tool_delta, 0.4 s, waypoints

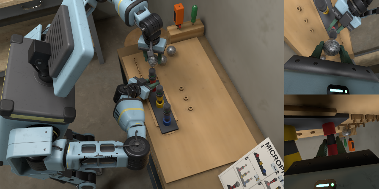R -25 1214 886, 63 45 63, -71 1 70, 28. L -20 1072 907, 0 100 0, -95 0 31, 50. Base. Camera 1291, -5 83 56, 100 6 0

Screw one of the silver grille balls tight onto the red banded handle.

R501500500500500500490 L517500507500500500490
